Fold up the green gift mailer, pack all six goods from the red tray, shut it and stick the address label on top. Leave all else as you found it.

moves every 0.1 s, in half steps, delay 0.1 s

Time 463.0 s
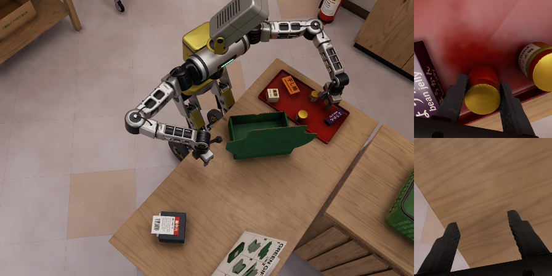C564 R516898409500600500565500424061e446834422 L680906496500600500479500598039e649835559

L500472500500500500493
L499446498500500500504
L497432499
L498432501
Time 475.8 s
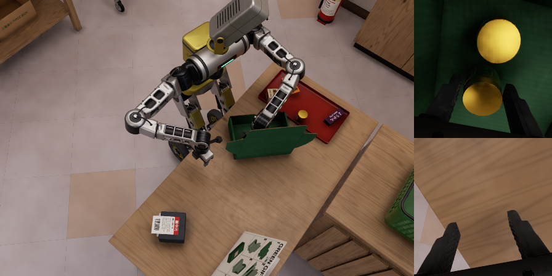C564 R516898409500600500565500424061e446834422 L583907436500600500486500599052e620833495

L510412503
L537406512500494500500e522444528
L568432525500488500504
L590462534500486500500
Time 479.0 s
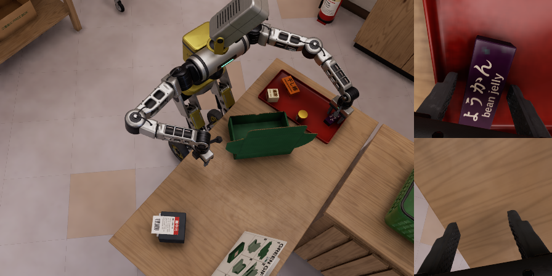C564 R516898409500600500565500424061e446834422 L691911478500600500437501578063e647840534

hold
hold
L500500500500500500467
hold
hold
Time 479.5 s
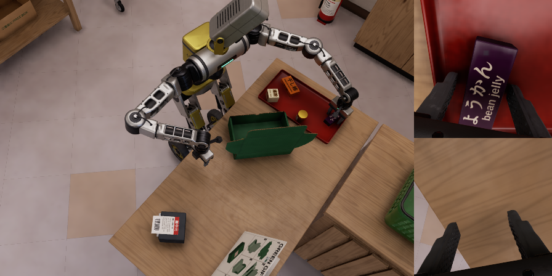C564 R516898409500600500565500424061e446834422 L691911478500600499437501578061e647840533

hold
L501494502
L500470500
L500442500
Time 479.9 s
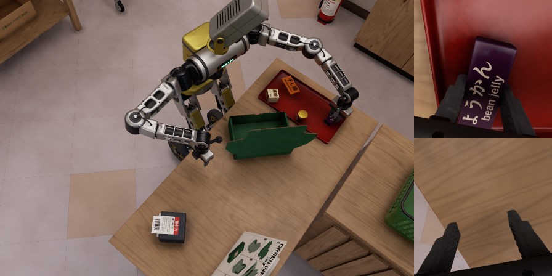C564 R516898409500600500565501424061e446834422 L691911479500600500437500578039e647840534

L500424500500500500500
L501426502
L500454500
L500484500
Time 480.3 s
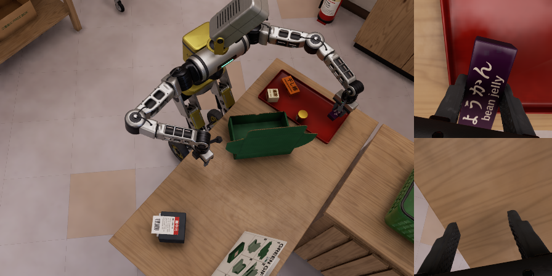C564 R516898409500600500565500424061e446834422 L691896479500600499437501578039e647833536

hold
hold
L475468497500506500500
L447442490500512500500
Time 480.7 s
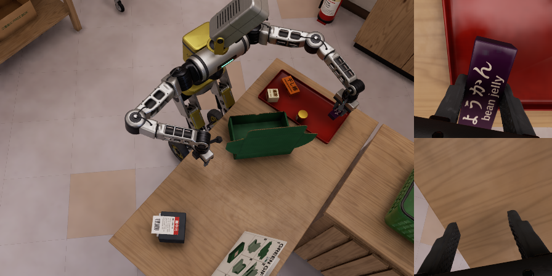C564 R516898409500600500565501424061e446834422 L690895479500600500438500578039e647833535

L421448483500516500500
L403478477500516500500
L396498476500516500500
L397504477501518502500
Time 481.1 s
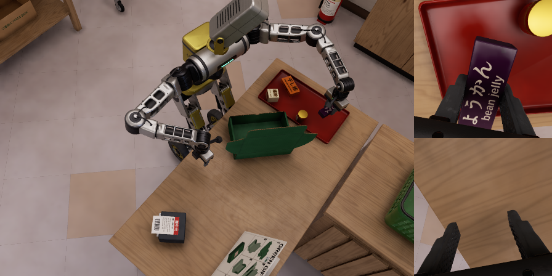C564 R516899409500600500565501424061e446834422 L673887474501600500447501585039e648827542

L397502477501518502500
L401500476501518502500e496486489
L403498475500518500500e494484479
L402498473500516500500e493488475
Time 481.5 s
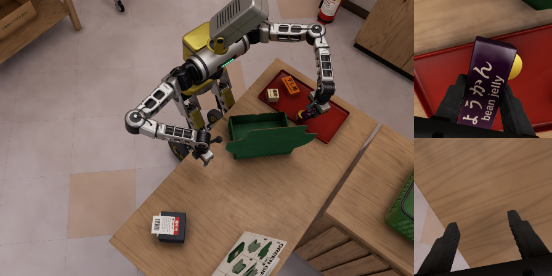C564 R516898409500600500565500424061e446834422 L651887469501600500459500591039e647824541

L400498474501516502500e490490469
L399498477501518502500e488490464
L395498478498518501500e487490460
L393502479498518501500e482490453
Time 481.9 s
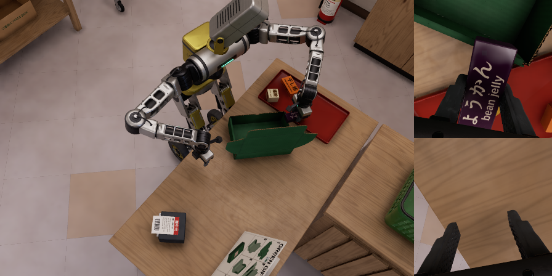C564 R516898409500600500565501424061e446834422 L630887464501600500471500596039e645822535

L396508480501518502500
L403518482501516502500
L426544486500514500500
L454572492500510500500
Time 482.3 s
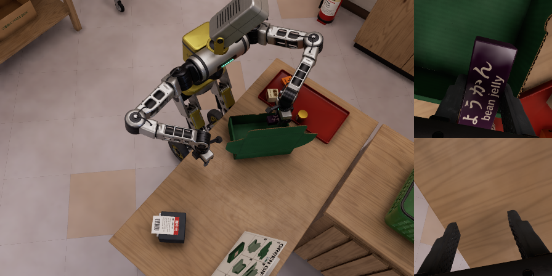C564 R516898409500600500565501424061e446834422 L608890460500600500483500599039e641821524

L479582495
L495578498498502501500
L501560497
L501540497
